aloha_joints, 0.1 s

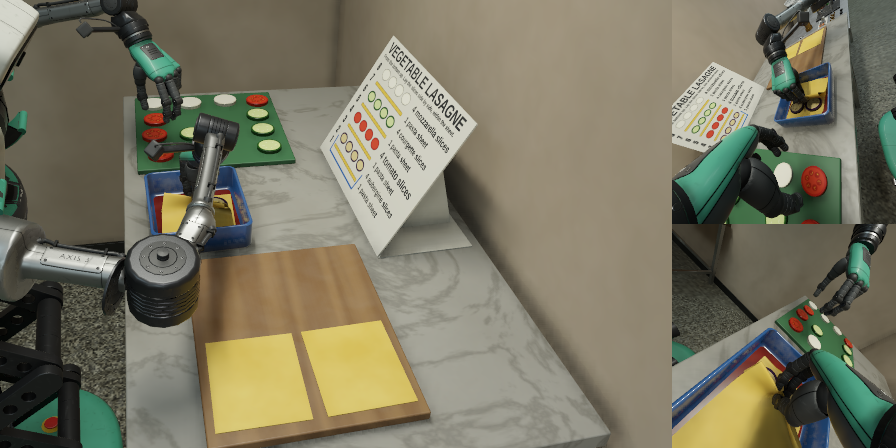R joints 95 28 -78 102 101 -65 -28, 442 77 41, 0 2 -100, -14 99 2, 0, tips 18 38 123, 24 54 124, 6 46 125, -10 43 56, -22 42 51. L joints 104 100 -72 125 119 -72 -29, 399 302 123, 1 -1 -100, -57 82 -1, 61, tips 15 -8 124, 24 -85 125, 6 -85 125, -10 -40 66, -21 -40 59. Torso joints 159. Base. Camera 317 -1045 771, 28 77 -57, 95 -30 6
[1.822, 1.741, -1.260, 2.181, 2.074, -1.253, -0.508, 0.64, 0.015, -0.008, 0.124, 0.024, -0.085, 0.125, 0.006, -0.085, 0.125, -0.010, -0.040, 0.066, -0.021, -0.040, 0.059, 1.664, 0.481, -1.362, 1.778, 1.759, -1.127, -0.480, 0.00, 0.018, 0.038, 0.123, 0.024, 0.054, 0.124, 0.006, 0.046, 0.125, -0.010, 0.043, 0.056, -0.022, 0.042, 0.051, 0.159, 0.000, 0.000, 0.000]

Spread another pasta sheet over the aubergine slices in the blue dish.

[1.819, 1.741, -1.264, 2.182, 2.072, -1.250, -0.509, 0.64, 0.015, -0.008, 0.124, 0.024, -0.085, 0.125, 0.006, -0.085, 0.125, -0.010, -0.040, 0.066, -0.022, -0.040, 0.058, 1.638, 0.521, -1.359, 1.803, 1.780, -1.059, -0.513, 0.00, 0.019, 0.060, 0.113, 0.021, 0.044, 0.120, 0.004, 0.034, 0.117, -0.011, 0.043, 0.056, -0.021, 0.041, 0.051, 0.160, 0.000, 0.000, 0.000]
